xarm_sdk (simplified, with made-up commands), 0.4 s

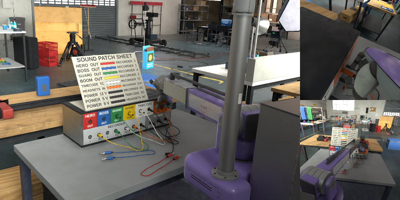R 867 -177 138, 34 19 -92, 17 -98 -14, 7, tips 17 30 104, 18 66 105, 6 37 88, -8 31 79, -18 32 70. Base. Camera -733 906 751, 81 -51 -28, -52 -85 4
arm.set_servo_cartesian([866.6, -177.0, 138.0, -171.4, -21.2, 6.9])
arm.set_gripper_position(63)
arm.move_thumb(17.1, 29.7, 104.0)
arm.move_index(17.9, 66.3, 105.1)
arm.move_middle(6.2, 37.0, 87.7)
arm.move_ring(-8.3, 31.5, 78.5)
arm.move_little(-18.0, 32.4, 70.2)
base.move(0.0, 0.0, 0.0)

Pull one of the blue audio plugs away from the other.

arm.set_servo_cartesian([820.0, -166.5, 163.3, -173.3, -22.8, 11.6])
arm.set_gripper_position(58)
arm.move_thumb(17.1, 29.6, 104.0)
arm.move_index(17.9, 66.0, 105.0)
arm.move_middle(6.2, 36.0, 86.7)
arm.move_ring(-8.3, 31.4, 78.2)
arm.move_little(-17.7, 31.9, 69.9)
